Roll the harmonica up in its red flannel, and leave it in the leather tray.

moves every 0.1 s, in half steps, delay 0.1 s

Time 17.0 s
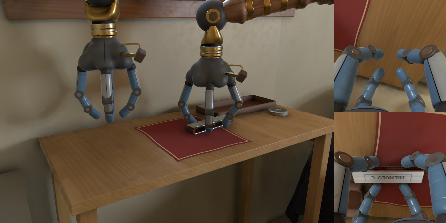C517 R528568450500600500401500514067t500456678i545500678m500543678r457500678e627464436 L464552426500600500515500401044t500532679i532500679m500469679r468500679e454446329

R501500499t500511500i489500500m500488500r511500500
Rt500512500i488500500m500489500r512500500
Rt500501499i500500499m500498499r501500499
Rt500503497i495501497m501493496r506498496
Rt500507496i490502495m502488494r511497494
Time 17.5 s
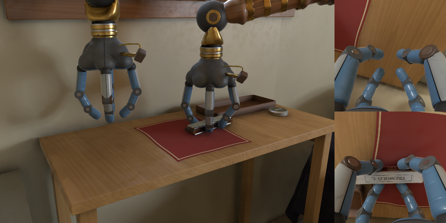C517 R528568450500600500401500514049t500465679i536499679m499534680r465502679e627464436 L464552426500600500515500401044t500532679i532500679m500469679r468500679e454446329

R501490499t500510495i487503494m502485493r514497493
R500480497t500510496m502487494r513497495
R484474490500506500500i488503495
R465474479500510500500m504488495r513496495
R444484466500514500500i489504496r513495495
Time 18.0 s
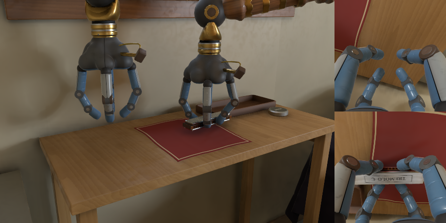C517 R526564448500600500401500517045t500467678i534498677m498531678r467502678e627464436 L464552426500600500515500401044t500532679i532500679m500469679r468500679e454446329

R432496457500516500500e424476488
R444500463500514500500
R463498477501510501500
R483498489i489505496m505488495r512494495
hold
